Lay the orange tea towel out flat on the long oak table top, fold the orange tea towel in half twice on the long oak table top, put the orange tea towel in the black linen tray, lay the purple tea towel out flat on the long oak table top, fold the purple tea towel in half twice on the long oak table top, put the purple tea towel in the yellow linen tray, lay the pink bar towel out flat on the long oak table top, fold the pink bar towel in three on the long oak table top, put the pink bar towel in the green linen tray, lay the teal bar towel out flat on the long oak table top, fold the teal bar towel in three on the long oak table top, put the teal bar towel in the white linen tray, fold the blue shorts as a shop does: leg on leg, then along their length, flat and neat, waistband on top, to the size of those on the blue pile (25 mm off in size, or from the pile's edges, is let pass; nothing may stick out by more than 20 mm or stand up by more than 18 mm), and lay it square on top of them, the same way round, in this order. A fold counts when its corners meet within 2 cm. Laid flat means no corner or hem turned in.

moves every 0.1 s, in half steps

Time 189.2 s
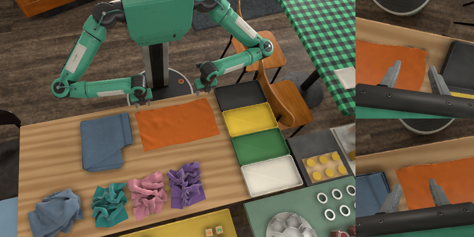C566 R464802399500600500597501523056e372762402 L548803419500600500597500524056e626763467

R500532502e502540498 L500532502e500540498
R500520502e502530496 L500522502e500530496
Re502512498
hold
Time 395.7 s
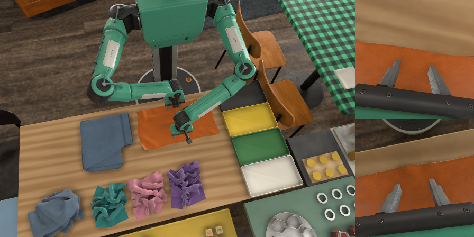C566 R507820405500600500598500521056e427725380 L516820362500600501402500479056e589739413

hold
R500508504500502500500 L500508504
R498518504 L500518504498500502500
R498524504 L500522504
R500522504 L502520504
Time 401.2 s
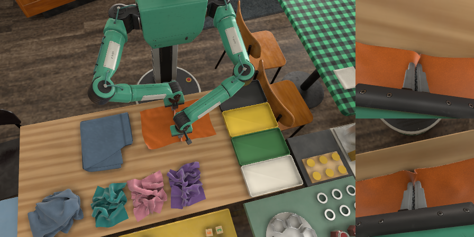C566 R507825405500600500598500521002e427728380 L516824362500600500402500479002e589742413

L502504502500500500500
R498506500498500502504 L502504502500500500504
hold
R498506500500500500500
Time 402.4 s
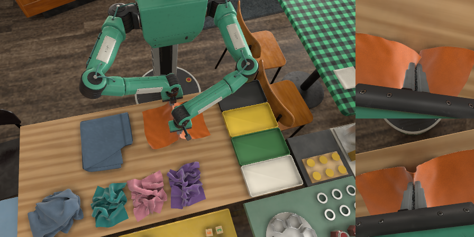C566 R503806405500600500598500521002e422716381 L513806361500600500402500478002e589732412

R484436498500498502500 L486438499
R478438498 L478436496
R474442497500498500500 L476440498500498500500
R473442493 L476440496
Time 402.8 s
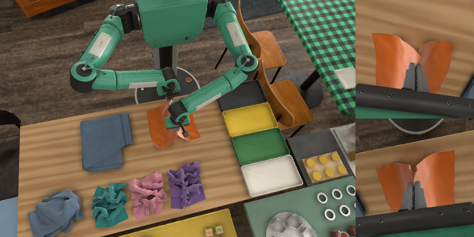C566 R498793404500600499598500522002e414708384 L509793360500600500403500478002e587726411

R475442493 L477440494
R475442493e462468520 L478438494
R475442493500498500500e464468521 L478440496500498500500e474466497
R476444496e464472521 L474442495
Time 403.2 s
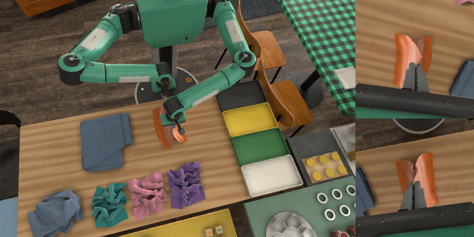C566 R493780402501600500597499523002e405701388 L504780358500600500403500477002e582719410

R468460495 L468460495
R462478494 L462478496
R459486492 L461486492
R459488492 L459486490
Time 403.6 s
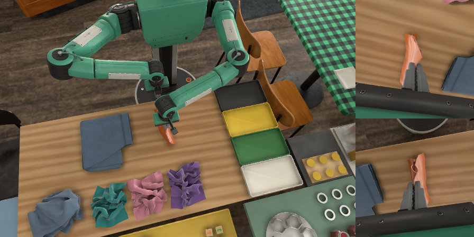C566 R484776400501600500597499523002e395699393 L495775357500600500403500477002e574716409

R458488494 L459488492
R460488494 L458488494
R458486494500500502500 L458488494
R458486494 L458486494498500500500
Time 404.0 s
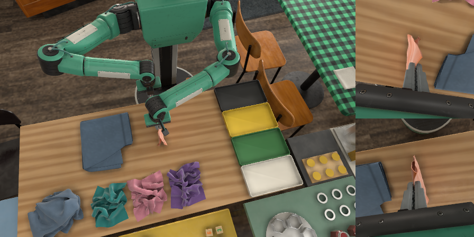C566 R475773398500600500597500523002e385701399 L486773355500600500403500477002e563715408

R459486492e459502532 L458486494
R459486492e459502532 L459486492
R459484492e459506532 L459486492
R462486494 L461486492
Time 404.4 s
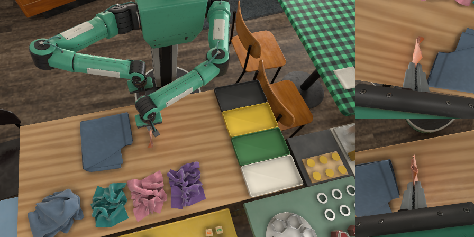C566 R465770396500600500597500523002e376701407 L476770352500600500403500477002e552714409

R476492498 L476492498
L494494501
hold
hold
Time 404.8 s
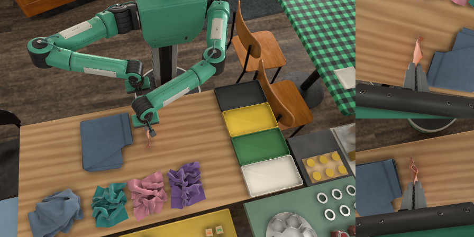C566 R464770395500600500597500523002e373702409 L475769352500600500403500477002e548714410

hold
hold
R500498504 L500498504
R500498504
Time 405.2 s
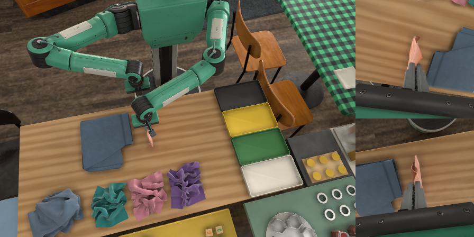C566 R463770395500600500597500523002e373702409 L474769352500600500403500477002e548714410

L502498504
hold
hold
hold
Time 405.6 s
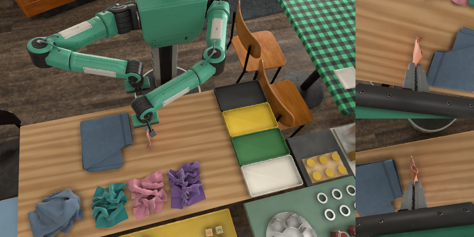C566 R463770395500600500597500523002e372702409 L474769352500600500403500477002e548714410

hold
hold
hold
hold
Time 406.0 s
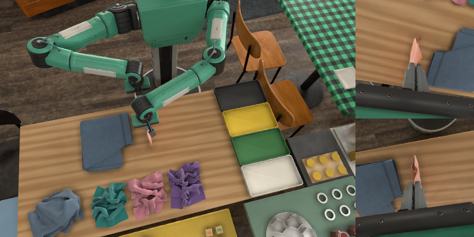C566 R463770395500600500597500523002e372702409 L474770352500600500403500477002e548714410

hold
hold
hold
hold
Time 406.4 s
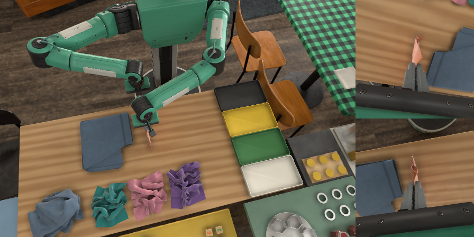C566 R463770395500600500597500523002e372702409 L474770352500600500403500477002e548714410

hold
hold
hold
hold
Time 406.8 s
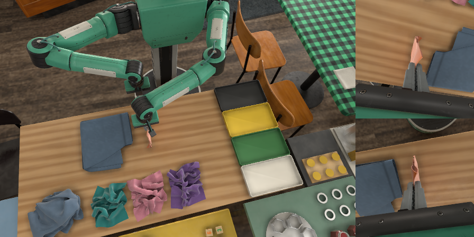C566 R463770395500600500597500523002e372702409 L474770352500600500403500477002e548714410

hold
hold
hold
hold
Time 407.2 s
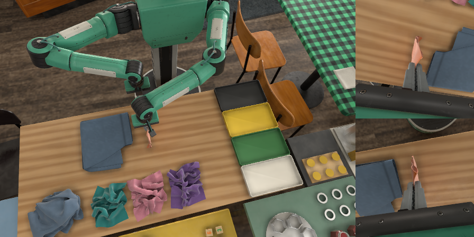C566 R463770395500600500597500523002e372702409 L474770352500600500403500477002e548714410

R520514506 L520514506
R535528510 L535530510
R547526511500500504500 L547530511500500504500
R551516513497500506500 L551518511499500508500
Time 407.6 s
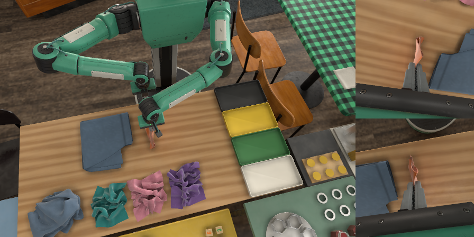C566 R470775397498600500597502523002e379702403 L481775353498600499403498477002e556716409

R551512515497500506500e564484458 L549510513499500508500
R549510515497500506500 L547508515499500508500
R547510515497500508500 L545510514497500508500
R549512515499500508500 L547512515497500508500
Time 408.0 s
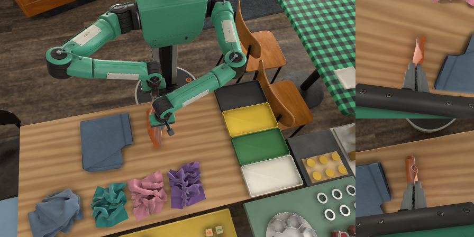C566 R481778400493600498597508523002e394699394 L491778356492600498403492477002e571718409

R547514515499500508500 L547514515499500508500
R545516512497500510500 L545516514499500510500
R543518514497500510500 L543518514497500512500
R543518514497500510500e579496476 L543518514497500512500
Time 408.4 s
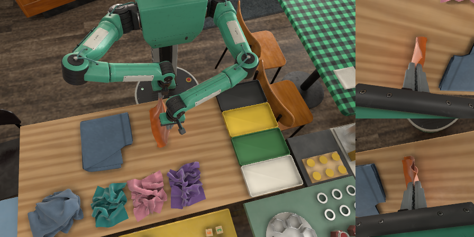C566 R490782402486599497596515522002e410699387 L501782358485599496404484477002e585721411

R543518512497500510500e580496480 L543516512499500510500
R543518512497500512500 L543516512499500510500
R539522512497500514500 L541524512497500514500
R537526510497500514500 L537528512496500516500
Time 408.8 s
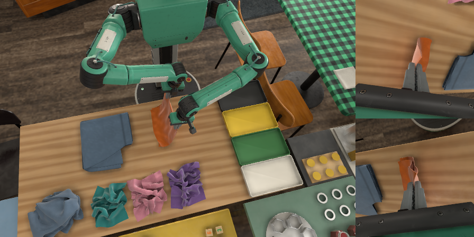C566 R499787404476597494594524522002e427698383 L510787360476597494406475477002e598726415

R537530510496500516500 L535532510496500516500
R537532512494498516500 L535532510496500516500
R535532510494498516500 L535532511496500516500
R533532509496500516500 L535530511494500516500
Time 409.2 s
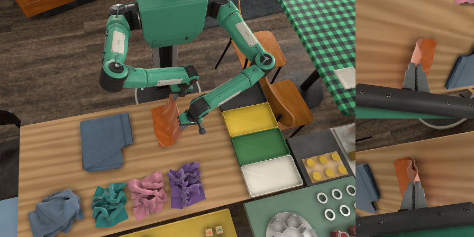C566 R507794405465593491591536522002e445702381 L517794362465593492409464478002e610734421

R533530509496500516500 L535530511494500516500
R533530509495500514500 L533532509496500516500
R533530511497500514500 L531532511496500516500
R531530511497500514500 L531530511496500516500
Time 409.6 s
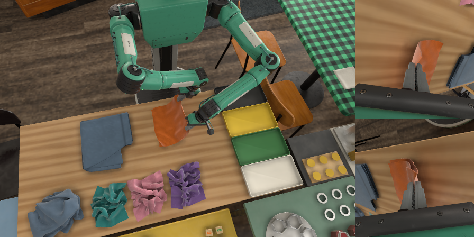C566 R514801407455589489586546520002e461707382 L525801364455588489414453480002e620741428

R529532511497500514500 L531530511497500514500
R529532511495500514500 L531532511497500514500
R529534511497500514500 L531534509497500514500
R529534509497500512500 L531532509497500514500
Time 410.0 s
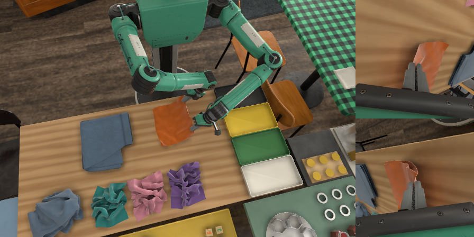C566 R521808409446583487581556519002e475714385 L532808366446583487419444481002e627749436

R529532509497500512500 L531532507497500514500
R531530509497500514500e562530526 L531532509497500514500
R535532511497500514500 L533532511495498514500
R537534510495498514500 L537532512494498516500
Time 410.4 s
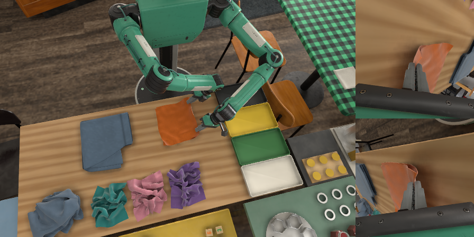C566 R529815411437577486575564517002e488721391 L539815367438576484426436482002e633756444

R537534508494498516500 L537534512496500516500
R533532507497500514500 L533532509496500516500
R520520506497500508500 L520520504
R504506502
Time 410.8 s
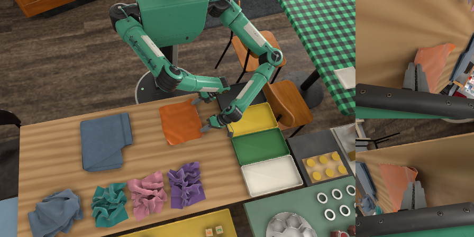C566 R535821412431570483569571516002e499729398 L546821369431570483432429483002e636762452

hold
hold
R500498502
hold
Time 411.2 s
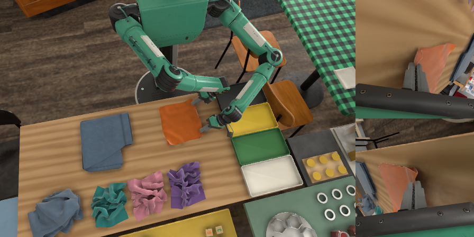C566 R535821412431571483569571516002e499729398 L545821369431571483431429483002e636762452

hold
hold
R498498502500500500515 L498498502500500500515
R498498502500500500514 L498498502500500500514
hold
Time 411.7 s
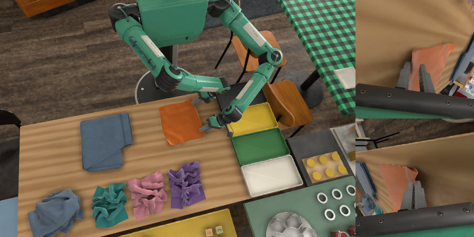C566 R535821412431571483569571516002e499729398 L545821369431571483431429483016e636762452

hold
hold
hold
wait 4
R496498500 L496498502
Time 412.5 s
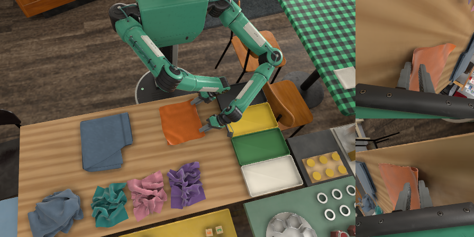C566 R535821412431571483569571516016e499729398 L545821369431571483431429483016e636762452

L496498500
L496498500
hold
hold
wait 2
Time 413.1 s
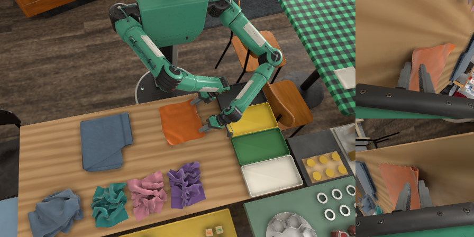C566 R534821412431571483569571516016e499729398 L545821368431571483431429483016e636762452

R512496505 L512494505
R525492509 L525492509
R533488511 L533490511
R529488509 L529488511
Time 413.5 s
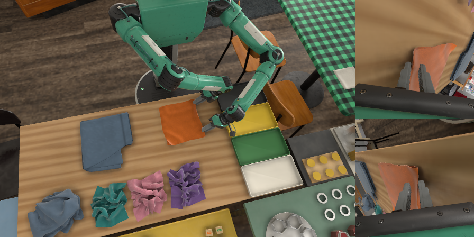C566 R539820413431571484569571516016e502730400 L550820370431571483431429483016e638761455

R518492506 L518490506
hold
hold
hold
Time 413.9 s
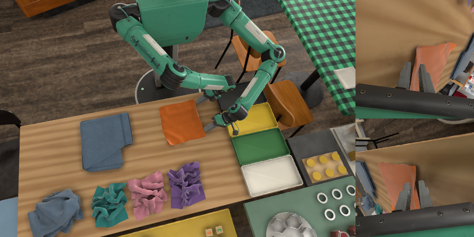C566 R542819414431571484569571516016e504730401 L552819370431571483431429483016e639761456

R484484500501502486540 L500486502501504490540
R472470499503506470540 L502472500502506478540
R464462496504508464538 L500466498501506472535
R466460497506508462500 L500468500501506472500
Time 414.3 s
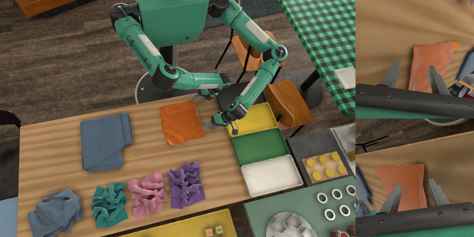C566 R537814413444582487580558515057e492722393 L553815370440579486422439485060e639755452

R470460497506506464500 L506468501503506472500e493452467
R470462497503508466500 L506468503501508474500
R461472488501518470500 L499474508496518480500
R452482479500528476500 L495480514492528483500
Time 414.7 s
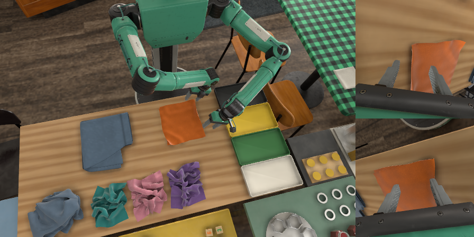C566 R530807412466594492593535509060e472714384 L554809370454588489412454492059e638746447

R448486475500532480500e406484477 L492484515489534487500
R448486477500532480500e405484483 L494484516487534489500
R448486477498532480500 L496484518487534489500
R448484475498532480500 L494484520489534487500
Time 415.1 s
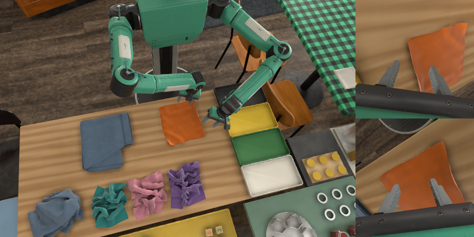C566 R520804406479598498597520486060e451711380 L553806374460591491409462519059e638743445

R448484475500532480500 L492482519489534487500
R448486473500532480500 L492482517487534487500
R446486473498532480500 L494482518487534487500
R450486473498532480500 L492482517489534489500
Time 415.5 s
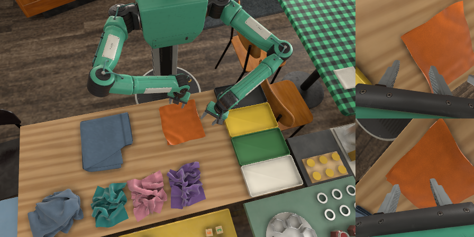C566 R509801400495600500593505463060e428710381 L552802377468594492414474545059e638740444

R462492476502532484500 L490490517491532491500
R478498480505532490500 L484498517492530495500
R486502479507532493500e465508507 L484500517492528495500e493494489
R488500479507534493500 L484500517492528495500
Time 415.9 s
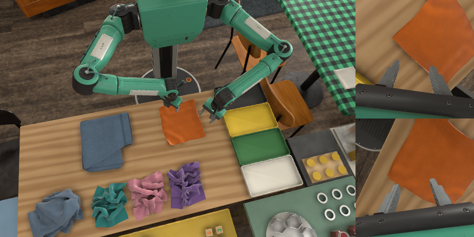C566 R503801395504600503581498441060e414712383 L549801380471595493426482565059e637738443

R484500478505534492500 L484498517492530497500
R482500480505532492500 L484498519492528497500
R484500478507532493500 L484498519492528495500
R486500479507532493500 L482498518492528495500
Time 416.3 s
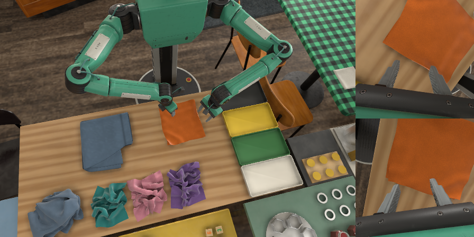C566 R499801390511599506564497423060e406714386 L546801384472596494441488580059e636738442

R486500477507534491500 L482498516492528497500
R486500477505534490500 L484498517492530497500
R484500476505532492500 L484498519492530495500
R484500476507532493500e475506512 L484498519492528495500
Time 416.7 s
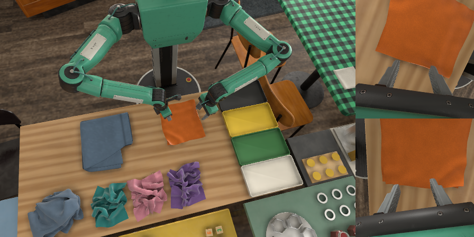C566 R496801384519598506543498410060e398717389 L542801387474596494460495591059e635737440

R484500476507534493500 L484500519492528497500
R486500479505530492500 L484500519492526497500
R491500487503518494500 L491500513494516497500
hold
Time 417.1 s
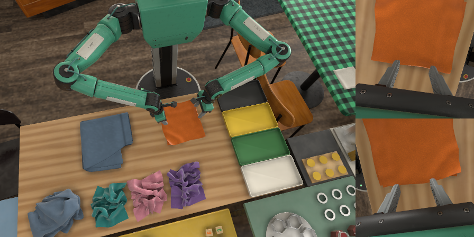C566 R494801380525597506523500403060e393718391 L539801390475597493476500597059e634737439

hold
hold
hold
hold
R502498504 L502498502
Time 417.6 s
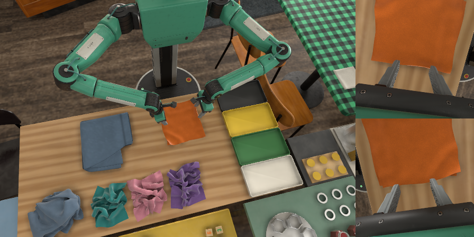C566 R494801380525597506523500403060e393718391 L539801390475597493476500597059e634737439

hold
hold
hold
R506532501500500502496 L498534504500500498496
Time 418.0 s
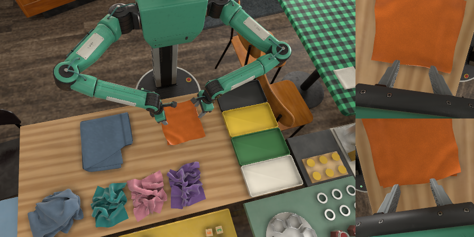C566 R494801380525597506523500403060e393718391 L540801390475597493476500597059e634737439

R510568497500500504500 L498570504502500496500
R515584495499500506500 L498586500502500496500e479536488
R513574495497500506500 L496574498500502496500
R508544501e525518488 L496544502
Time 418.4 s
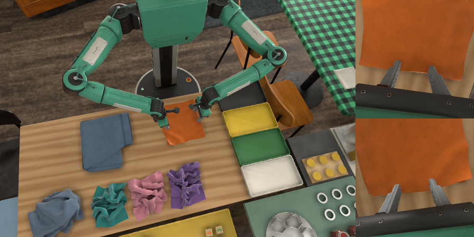C566 R497817379521597506523501403056e400725387 L539817390477597495477500597055e630744437

R502514502 L498514504
hold
R500496502
hold
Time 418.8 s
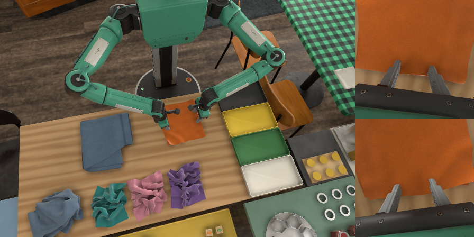C566 R497819379521598505523500403056e401726387 L539819390478597495477500597055e630745437

hold
R500498500
hold
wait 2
R500508504 L500508500
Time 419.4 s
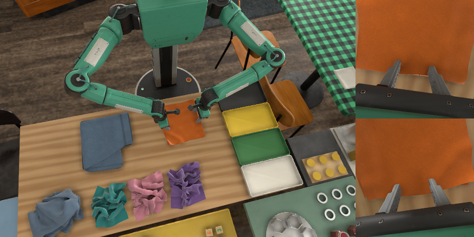C566 R497819378521598505523500403056e401726387 L539819390478597495477500597055e630745437

R500520504 L500520500500498498500
R499524506 L500524500
R499522506502502500500 L500520500
R500512504 L500512502
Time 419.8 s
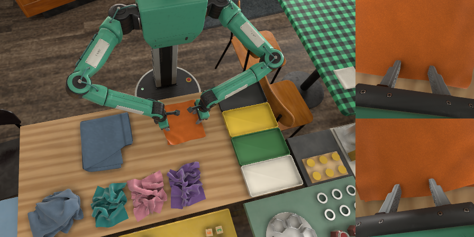C566 R497824379521598506523501403056e402728387 L539824389479598495476500597055e629747437

R500504502 L500506504
hold
hold
hold
R498502502500500500497 L500504502500500500497
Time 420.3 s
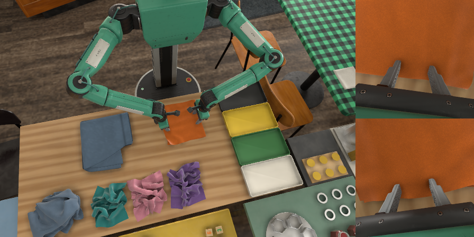C566 R497824379521598506523501403055e402729387 L539824390479598495476500597055e629747437

R498502502500500500496
R500504502500500500497 L500504504500500500497
hold
R500502502500500500497 L502504502500500500497
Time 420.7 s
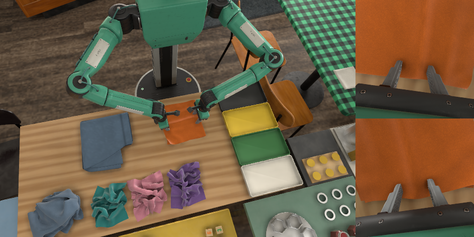C566 R497824379522597505523500403048e402729387 L539824390479598495477500597048e629747437

hold
R498504502500500500497 L500504502500500500497
hold
R500502502500500500497 L502504502500500500497
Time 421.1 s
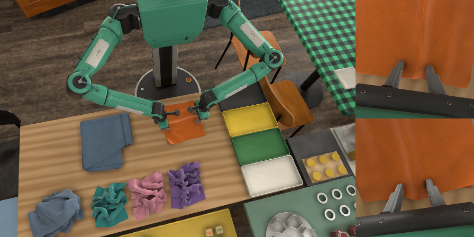C566 R497824379522597506523500403042e402729387 L539824390479598495477500597042e629747437

hold
R500504500500500500497 L500504502500500500497
hold
R498502502500500500497 L502504502500500500497
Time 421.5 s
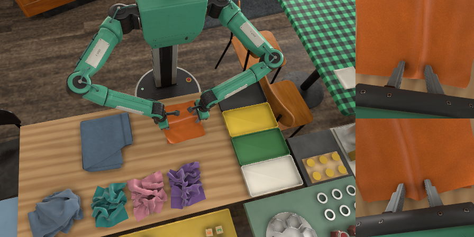C566 R497824379522597506523501403037e402729387 L539824390479598494477500597038e629748437

hold
R500504502500500502497 L500504502500500500497
hold
R500502500500500500497 L500504502502500500497
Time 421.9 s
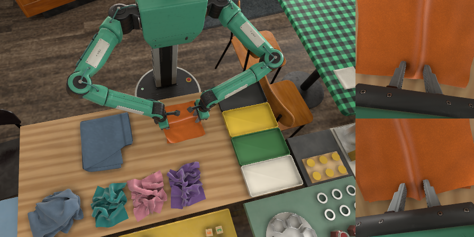C566 R497824379521598506523501403031e402729387 L539824390479598494477500597033e629748437

hold
R498502502500500500497 L500504502500500500497
hold
R498504502498500500497 L502504504500500500497
